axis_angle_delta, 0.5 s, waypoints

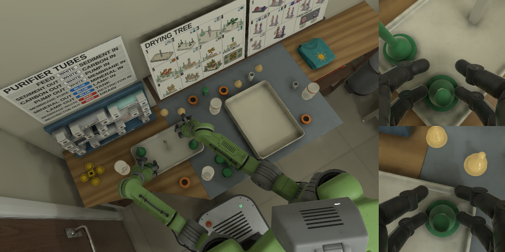R 642 47 60, 55 15 -82, 27 -96 0, 29, tips 18 -23 147, 18 22 146, -18 26 147, -18 -26 147. L 541 283 63, 41 -41 -82, -71 -71 0, 29, tips 18 23 147, 18 -22 147, -18 -25 147, -18 24 147. Base. Camera 213 228 1397, 29 -15 -95, -47 -88 -1

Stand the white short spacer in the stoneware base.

right position: -0.1 0.0 0.1; rotation: 0.22 -0.96 0.18 0.1; gripper: 2.9; thumb: 0.0 0.0 0.0; middle: 0.0 -0.2 0.0; ring: 0.0 0.2 0.0
left position: -0.1 0.0 0.1; rotation: -0.01 -0.98 0.18 0.1; gripper: 2.9; thumb: 0.0 0.0 0.0; index: 0.0 0.0 0.0; middle: 0.0 0.1 0.0; ring: 0.0 -0.1 0.0
base: 0.0 0.0 0.0
